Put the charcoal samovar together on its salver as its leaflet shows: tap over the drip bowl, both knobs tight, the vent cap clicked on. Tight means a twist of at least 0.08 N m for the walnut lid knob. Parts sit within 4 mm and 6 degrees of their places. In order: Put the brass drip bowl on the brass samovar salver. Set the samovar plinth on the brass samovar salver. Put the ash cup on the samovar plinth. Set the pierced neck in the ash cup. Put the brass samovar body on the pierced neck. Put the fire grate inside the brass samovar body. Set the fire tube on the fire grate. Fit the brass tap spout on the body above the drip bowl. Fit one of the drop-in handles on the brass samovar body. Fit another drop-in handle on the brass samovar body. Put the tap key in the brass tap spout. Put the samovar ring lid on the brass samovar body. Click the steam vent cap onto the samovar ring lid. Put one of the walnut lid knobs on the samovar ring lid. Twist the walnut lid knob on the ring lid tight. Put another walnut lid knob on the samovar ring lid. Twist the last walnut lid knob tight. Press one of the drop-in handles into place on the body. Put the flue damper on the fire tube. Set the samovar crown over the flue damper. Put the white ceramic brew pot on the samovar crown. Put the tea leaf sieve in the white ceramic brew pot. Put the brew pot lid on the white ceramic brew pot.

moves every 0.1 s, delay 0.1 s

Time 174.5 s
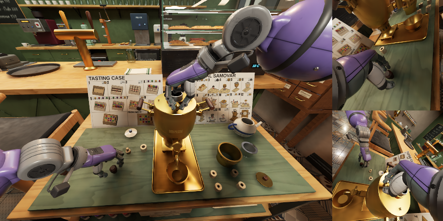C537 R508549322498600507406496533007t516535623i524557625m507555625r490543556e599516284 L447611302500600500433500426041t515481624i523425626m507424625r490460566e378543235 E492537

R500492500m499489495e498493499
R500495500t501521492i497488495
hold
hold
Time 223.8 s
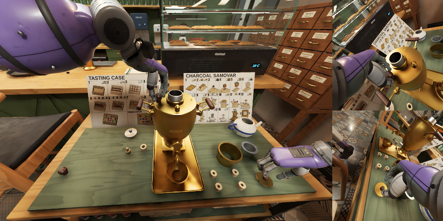C537 R591603293500600500406500533028t515526624i523568625m506568626r490540566e625540218 L492549335500600500453500412024t515473624i524434625m506434626r490458557e414510278 E492537

L502499500500447501500
L502499500500441501500i500498500m500498500r500500501
L501500501500437500500r500501504e555478511
L501500501501436501500r500501505
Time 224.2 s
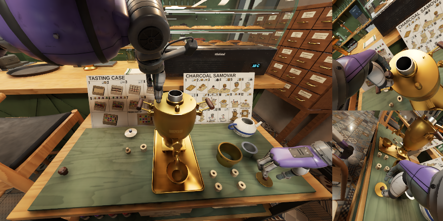C537 R591603293500600500406500533028t515526624i523568625m506568626r490540566e625540218 L492549335501600499530499405029t515475624i524431625m506431626r490458559e430500281 E492537

L501499500501443501500r500501505
L502500499500466501500r500501504
Lr500501503
hold
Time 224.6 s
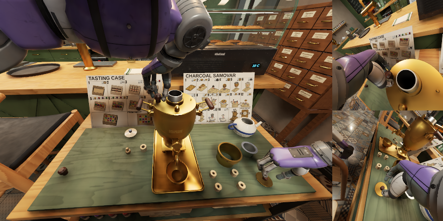C537 R591603293500600500406500533028t515526624i523568625m506568626r490540566e625540218 L493549335500600500574500433029t515475624i524431625m506431626r490460565e444498284 E492537

Lr500500501
L500500500500500500500
Lt500499500i500501500m500502500r500500501
L500500500t500495500i500505500m500506500
hold
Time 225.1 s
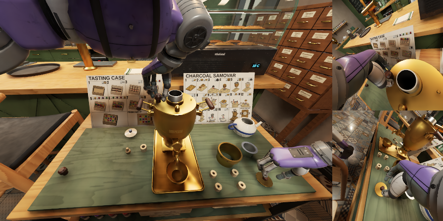C537 R591603293500600500406500533028t515526624i523568625m506568626r490540566e625540218 L493549335500600500574500433028t515475624i524432625m506432626r490460566e444498284 E492537

Lt500495500i500505500m500505500
Lt500498500i500501500m500502499
Lt501494498i499502499m500504498r500500498
Lt501491497i499504498m500505497r500500497
L500501500500508500500
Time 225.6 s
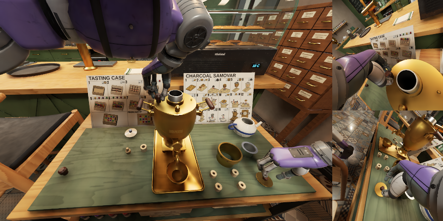C537 R591603293500600500406500533028t515526624i523568625m506568626r490540566e625540218 L493549335500600500574500433020t515470624i524435625m506435626r490460565e444498284 E492537

L500500500500520500500t501491498i499505499m500507498r500500497e482497496
L499500500500534500500t500492498m500506498r500500497
L499500499500545500500t500493499i500504500m500505499
L499500499500550500500r500500497e455510491
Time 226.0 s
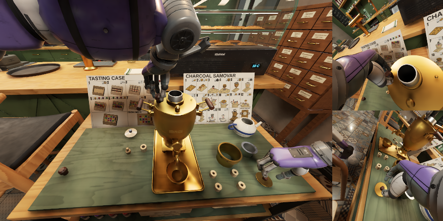C537 R591603293500600500406500533028t515526624i523568625m506568626r490540566e625540218 L493549335500600500539500408019t516470624i523436625m506436625r490460561e433499282 E492537

L499500500499552500500t500491498i500504499m500505498
L499500500499553500500t500490497i499505498m500506498r500499497
L499501499500551499500t500489497m500507498e465524493
L499500499500546499500r500499498
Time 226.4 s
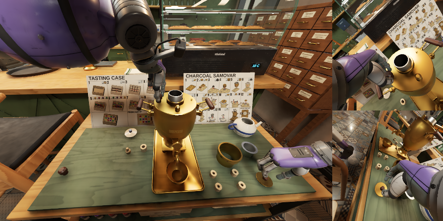C537 R591603293500600500406500533028t515526624i523568625m506568626r490540566e625540218 L492549335499600500468500405019t517470624i524436625m506436625r490459558e417507278 E492537

L499500499500538499500t497490497m500506498r500499499
L500500499500524499500m500505498r500499499
hold
Lr499499499
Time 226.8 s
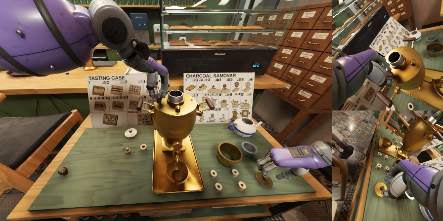C537 R591603293500600500406500533028t515526624i523568625m506568626r490540566e625540218 L492549334500600500436500423019t516470624i524435625m506437625r490458557e412512278 E492537

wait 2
Lt499493498i499504499m500503499
Lt500498500i500501500m500501500
Lt500501500i500499500m500499500
Lt500501500i500499500m500498500
Lt500502500i500498500m500498500
Lt500503500i500497500m500498500
L500500500t500505500i500495500m500495499r501501503
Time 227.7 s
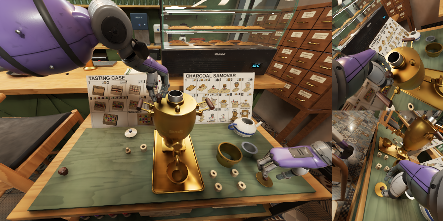C537 R591603293500600500406500533028t515526624i523568625m506568626r490540566e625540218 L492549334500600500436500423024t516472624i524433625m506433626r489457556e412512278 E492537

Li500497500m501495499r501502506
Lt499503500r501503507
Lm500499500r500501506
L500497500r500500504
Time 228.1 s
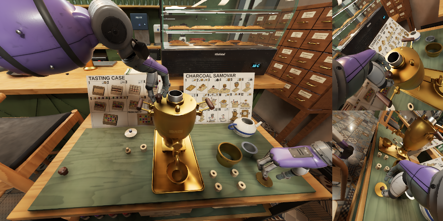C537 R591603293500600500406500533028t515526624i523568625m506568626r490540566e625540218 L492549334500600500436500423032t515476624i524429625m506428625r490460562e412513278 E492537

L500488500m500501500
L500478500r500500502e504488498
L500473500e505484497
L494474499
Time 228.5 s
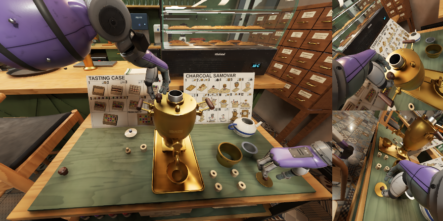C537 R591603293500600500406500533028t515526624i523568625m506568626r490540566e625540218 L492543334500600500436500423032t515477624i524429625m506429625r490460566e414508277 E492537

L477481497
L459491495
L447500492500499500500
L445509489499498500500e462512472
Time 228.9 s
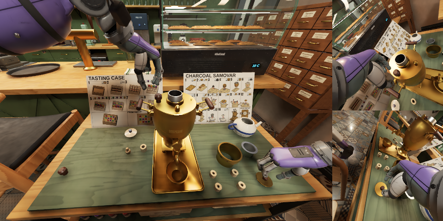C537 R591603293500600500406500533028t515526624i523568625m506568626r490540566e625540218 L481536333500600501436500423032t515477624i524429625m506429625r490460566e404509271 E492537

L448518487499497500500e463513469
L451524485500496500500
L454531483500495500500
L456535483499494500500
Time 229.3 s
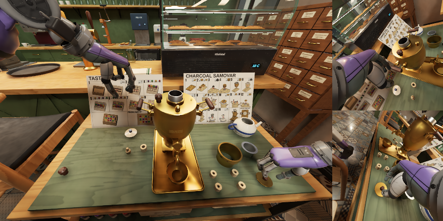C537 R591603293500600500406500533028t515526624i523568625m506568626r490540566e625540218 L459544327500600501440501420032t515477624i524429625m506429625r490460566e389517257 E492537

L460536483499495501500
L461537483500495501500
L460539482500494500500
L460538482499494500500
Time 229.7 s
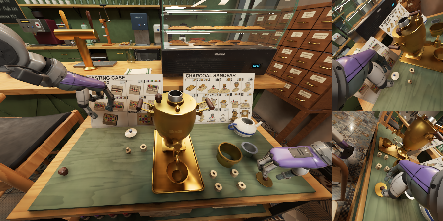C537 R591603293500600500406500533028t515526624i523568625m506568626r490540566e625540218 L442560320500600501447500415032t515477624i524429625m506429625r490460566e380526242 E492537

L460538482499494500500
L460539482500494500500
L461538482500494500500
L461538482500494500500
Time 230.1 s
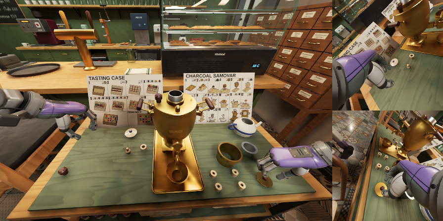C537 R591603293500600500406500533028t515526624i523568625m506568626r490540566e625540218 L426576312500600500454500411032t515477624i524429625m506429625r490460566e375533226 E492537

L460537482500494500500
L459538482500494500500
L460538482500495501500
L463535483500495501500
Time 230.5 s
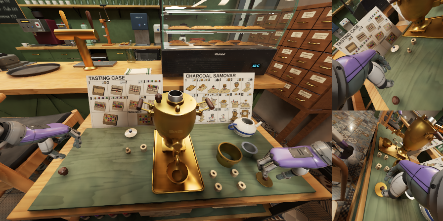C537 R591603293500600500406500533028t515526624i523568625m506568626r490540566e625540218 L410591305500600500462500408032t515477624i524429625m506429625r490460566e374535212 E492537

L470528486500496500500
L480519491500497500500
L490510496
L497503499
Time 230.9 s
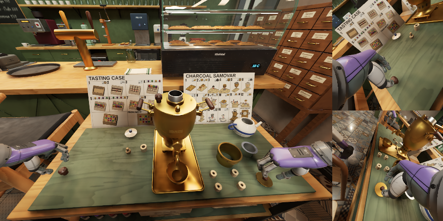C537 R591603293500600500406500533028t515526624i523568625m506568626r490540566e625540218 L399602300500600500466500406032t515477624i524429625m506429625r490460566e375535207 E492537

hold
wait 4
Lt500504500i500496500m500496500
Lt500505500m500495500
Li500496500
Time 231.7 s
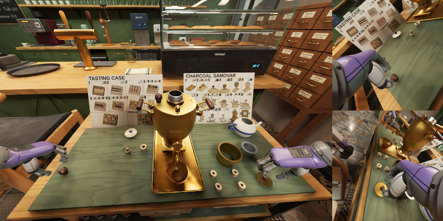C537 R591603293500600500406500533028t515526624i523568625m506568626r490540566e625540218 L398602300500600500466500406038t515480624i524426625m506426625r490460566e374535207 E492537

hold
L500503500
L500512500
L500520501
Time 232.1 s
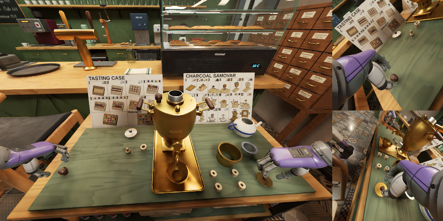C537 R591603293500600500406500533028t515526624i523568625m506568626r490540566e625540218 L398604300500600500466500406042t515482624i524425625m506424625r490460566e374535208 E492537

L501523501
L501520500
hold
hold
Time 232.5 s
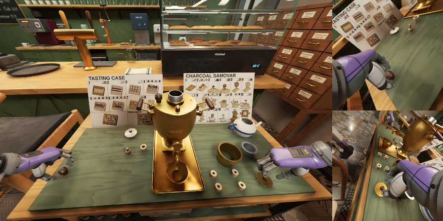C537 R591603293500600500406500533028t515526624i523568625m506568626r490540566e625540218 L399611300500600500466500406042t515482624i524425625m506424625r490460566e374536210 E492537

L499500500
hold
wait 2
Lt500495500i500504500m500503500
Lt500489500i500510500m500509500
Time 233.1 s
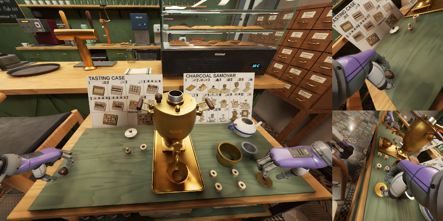C537 R591603293500600500406500533028t515526624i523568625m506568626r490540566e625540218 L398611300500600500466500406042t515481624i524425625m506424625r490460566e374536210 E492537

Lt500487500i500512500m500512500
Lt500488500i500512500m500512500
Lt500498500i500501500m500503500
Lt501496498i499502499r500500499
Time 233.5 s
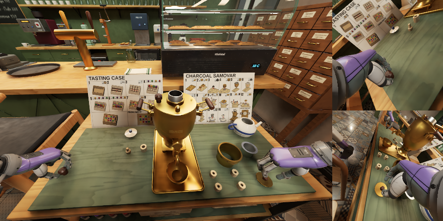C537 R591603293500600500406500533028t515526624i523568625m506568626r490540566e625540218 L398611300500600500466500406020t515471625i524436626m506436626r490460566e374536210 E492537

Lt501491497i499503498m500501498r500500497
Lt501491497
Lt501491497i499506498m500504498r500500497
Lt501491498r500500497
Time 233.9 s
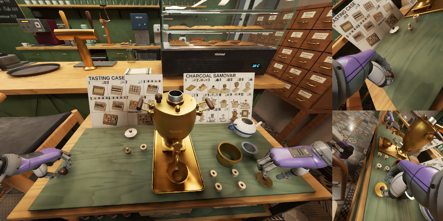C537 R591603293500600500406500533028t515526624i523568625m506568626r490540566e625540218 L398611300500600500466500406020t515469624i524435625m506434625r490460563e374536210 E492537

Li499507499m500505499r500500497
L500498500r500500497
L500494500r500500497
L500486500t501490497
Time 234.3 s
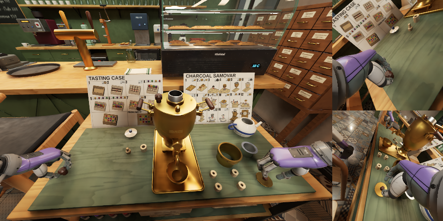C537 R591603293500600500406500533028t515526624i523568625m506568626r490540566e625540218 L398611300500600500466500406019t515470624i524436626m507435625r490460560e374536210 E492537

L501477500t501489497r500499498
L502465501500499500500i499506498r500499498
L504454501
L507448502499498500500
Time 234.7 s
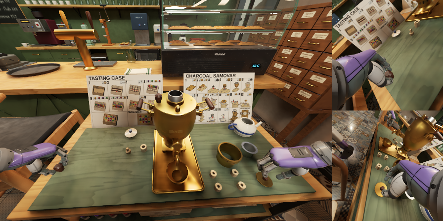C537 R591603293500600500406500533028t515526624i523568625m506568626r490540566e625540218 L399599300500600500467500405019t515470624i524436626m507435625r490459557e375534207 E492537

L512445504499497500500r500499499
L518445506500496500500
L524446507500495500500
L529449509500493500500
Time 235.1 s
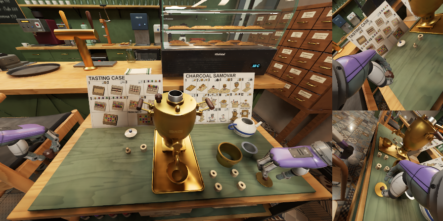C537 R591603293500600500406500533028t515526624i523568625m506568626r490540566e625540218 L405577302499600500472500404019t515470624i524436625m507435625r490458556e374533209 E492537

L534455510500491500500
Re501500500 L540460512500490500500e502491540
L544465513500490500500e505488547
L548470515500489500500e510484553
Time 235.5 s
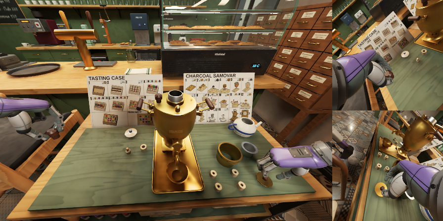C537 R591603293500600500406500533028t515526624i523568625m506568626r490540566e625540218 L420558306499600500484500401019t515470624i524436625m507435625r490458556e375529225 E492537

L551475515500487499500
L555478516500487500500
L555483516500487500500
L556485517500487500500e536476559
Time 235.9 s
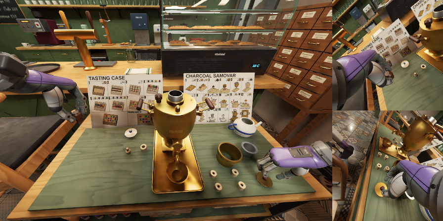C537 R591603293500600500406500533028t515526624i523568625m506568626r490540566e625540218 L441548312499600500502500400019t515470624i524436625m507435625r490458556e384522250 E492537

L554486516500486500500e541475553
L554486516500486500500e549475550
L556487516500486500500e553476545
L556487516501487500500e556471535
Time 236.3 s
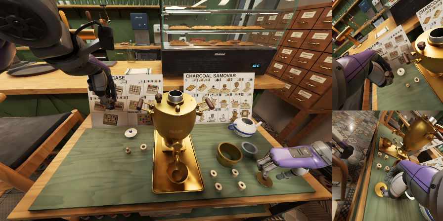C537 R591603293500600500406500533028t515526624i523568625m506568626r490540566e625540218 L463542319500600500522500402019t515470624i524436625m507435625r490458556e403511271 E492537

L556486516501487500500e561468528
L555486516501487500500e563473523
L556486516500487500500e566477518
L555487516500487500500e568476510
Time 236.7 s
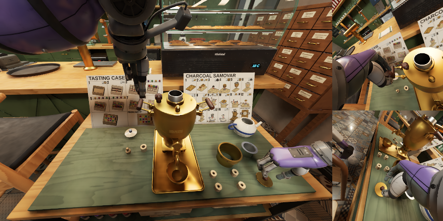C537 R591603293500600500406500533028t515526624i523568625m506568626r490540566e625540218 L486537326499600500540500408019t515470624i524436625m507435625r490458556e429500281 E492537

L556487516501486500500e571481505
L557488517502486499500e574490502
L554497516501487499500e572502500
L546515514501489500500e562512500
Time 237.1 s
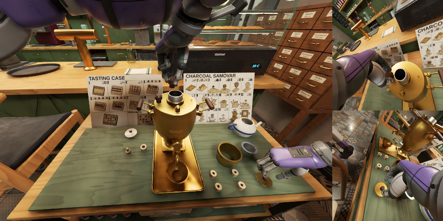C537 R591603293500600500406500533028t515526624i523568625m506568626r490540566e625540218 L509532333500600500557500418019t515470624i524436625m507435625r490458556e459495282 E492537

L536530511501492500500
L519534506501496500500
L507527503
L501515501
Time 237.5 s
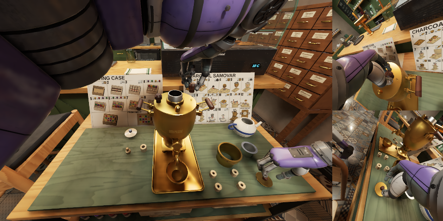C537 R591603293500600500406500533028t515526624i523568625m506568626r490540566e625540218 L522543336499600500566500424019t515470624i524436625m507435625r490458556e471503283 E492537

hold
hold
hold
Lt502490497r499499500
hold
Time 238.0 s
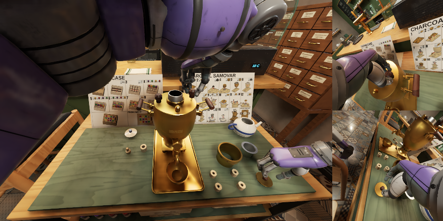C537 R591603293500600500406500533028t515526624i523568625m506568626r490540566e625540218 L522545337499600500565501424019t515470624i524436625m507435625r490458556e471503284 E492537

L500500500500499500500
hold
hold
L501505499
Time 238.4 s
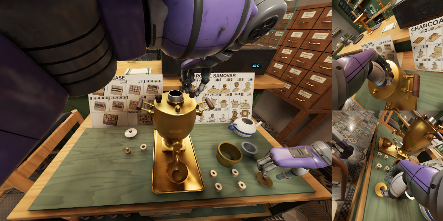C537 R591603293500600500406500533028t515526624i523568625m506568626r490540566e625540218 L522545337500600500566501425019t515470624i524436625m507436625r489457556e472503284 E492537

L501509499
L501510499
L500508500499500500500
hold
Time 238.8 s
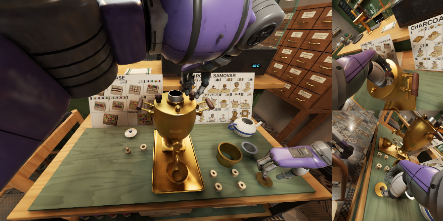C537 R591603293500600500406500533028t515526624i523568625m506568626r490540566e625540218 L522548336499600500566501425019t515470624i524436625m507435625r489457556e471505285 E492537

hold
hold
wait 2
L500502499500514500500t501491498
L499502500500530500500t501492499i499505499e467495505
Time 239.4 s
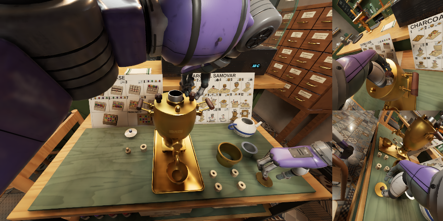C537 R591603293500600500406500533028t515526624i523568625m506568626r490540566e625540218 L522549336499600500561500421019t515470624i524436625m507436625r489457556e469505285 E492537

L498502500500546500500t501493499m499503499
L499502500499556500500
L499502500499562500500t500493498m500502499e442512505
L498502500499562500500t500494498
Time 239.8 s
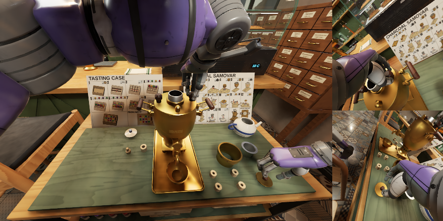C537 R591603293500600500406500533028t515526624i523568625m506568626r490540566e625540218 L522549336499600500492500400019t516470624i524435626m506436625r489457556e449506287 E492537

L498501500500561499500
L498501501500558499500
L499501502500550499500m500502500r501500501e488524504
L499501501500542499500t499495499
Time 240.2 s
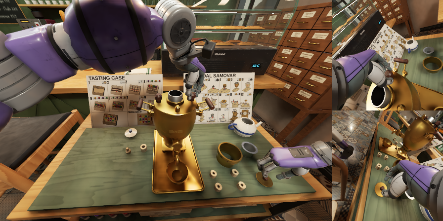C537 R591603293500600500406500533028t515526624i523568625m506568626r490540566e625540218 L522549337499600501423500436019t516470624i524435626m506436625r489457556e438517289 E492537

L499501501500526499500
hold
hold
L499500500500500500500
